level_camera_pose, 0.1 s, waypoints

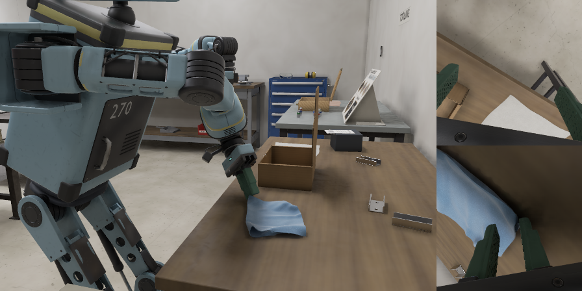R 86 348 917, 33 77 -55, -39 64 66, 24. L 27 155 1351, 0 100 0, -6 0 100, 110. Base. Camera 378, 0 23 97, 100 1 0
R521587479533577445461564566024 L507539588500600500494500600110 B500500500

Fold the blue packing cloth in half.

R521585480533577445461564566027 L507539586500600500494500600103 B501501500
